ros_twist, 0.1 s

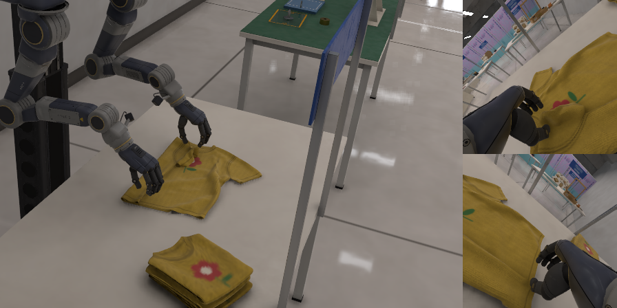R 387 -175 57, 8 0 -100, 99 10 8, 33, tips 15 24 123, 21 72 125, 4 73 125, -12 71 122, -28 73 109. L 382 137 59, 7 1 -100, -99 -10 -7, 37, tips 16 -23 124, 21 -75 125, 4 -76 125, -12 -72 121, -28 -74 109. Base. Camera 1102 -1484 1051, -29 82 -50, 91 39 11

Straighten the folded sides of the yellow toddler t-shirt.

right_twist: {linear: {x: 0.108, y: 0.027, z: 0.001}, angular: {x: 0.00, y: 0.08, z: 0.00}}
right_gripper: {position: 0.029}
right_thumb: {thumb_x: 0.000, thumb_y: 0.010, thumb_z: 0.005}
right_index: {index_x: 0.000, index_y: 0.000, index_z: 0.000}
right_middle: {middle_x: 0.000, middle_y: 0.000, middle_z: 0.000}
right_ring: {ring_x: 0.000, ring_y: 0.000, ring_z: 0.000}
right_little: {little_x: 0.000, little_y: 0.000, little_z: 0.000}
left_twist: {linear: {x: 0.054, y: 0.002, z: 0.031}, angular: {x: 0.00, y: 0.04, z: 0.00}}
left_gripper: {position: 0.039}
left_thumb: {thumb_x: -0.008, thumb_y: 0.060, thumb_z: 0.011}
left_index: {index_x: 0.000, index_y: -0.014, index_z: 0.010}
left_middle: {middle_x: 0.000, middle_y: -0.010, middle_z: 0.004}
left_ring: {ring_x: 0.000, ring_y: -0.019, ring_z: 0.000}
left_little: {little_x: 0.000, little_y: -0.024, little_z: 0.000}
cmd_vel: {linear: {x: 0.000, y: 0.000}, angular: {z: 0.00}}
